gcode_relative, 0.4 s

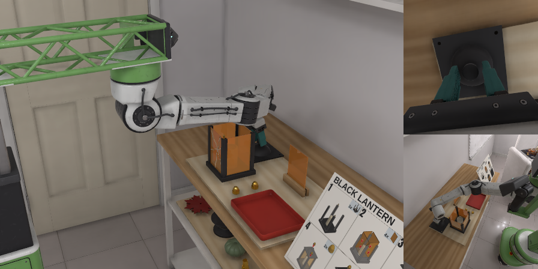R 947 268 71, 29 -2 -96, -7 -100 0, 42. Base. Camera -63 -1167 949, 41 80 -44, 89 -46 -1

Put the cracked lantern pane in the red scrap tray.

G91 G1 X-11.9 Y1.5 Z71.4 A1.4 B-1.2 C9.2 S41.9
